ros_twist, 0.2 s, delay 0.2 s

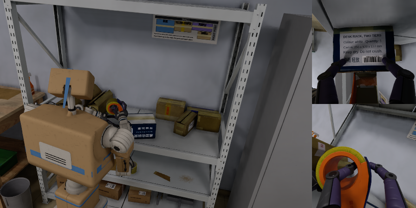R 518 27 259, 72 62 31, 46 -76 46, 21, tips 0 -21 145, 0 17 147. L 527 30 97, 47 -80 -37, 86 51 0, 90, tips 0 53 146, 0 -53 147. Base. Camera -760 -724 976, 85 31 -43, 37 -92 7

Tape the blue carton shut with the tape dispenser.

right_twist: {linear: {x: 0.000, y: 0.000, z: 0.000}, angular: {x: 0.00, y: 0.00, z: 0.00}}
right_gripper: {position: 0.006}
right_thumb: {thumb_x: 0.000, thumb_y: 0.000, thumb_z: 0.000}
right_index: {index_x: 0.000, index_y: 0.000, index_z: 0.000}
left_twist: {linear: {x: 0.000, y: 0.000, z: 0.000}, angular: {x: 0.00, y: 0.00, z: 0.00}}
left_gripper: {position: 0.089}
left_thumb: {thumb_x: 0.000, thumb_y: 0.000, thumb_z: 0.000}
left_index: {index_x: 0.000, index_y: 0.000, index_z: 0.000}
cmd_vel: {linear: {x: 0.000, y: 0.000}, angular: {z: 0.00}}
